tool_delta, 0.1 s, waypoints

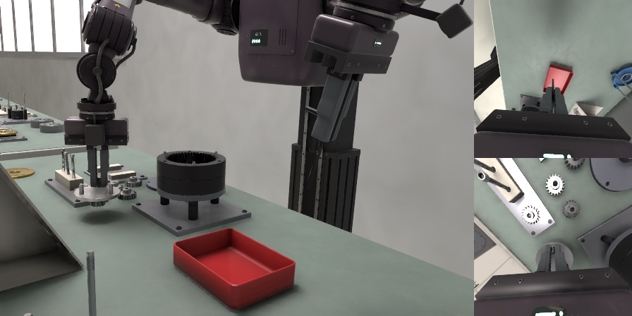R -259 231 784, -1 100 0, 98 1 18, 7. L 107 70 482, -19 97 17, -66 0 -75, 5. Base. Camera 293, 1 22 98, 100 -4 0

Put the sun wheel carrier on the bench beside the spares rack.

R500500508500500502493 L500500500500501500495 B500501500
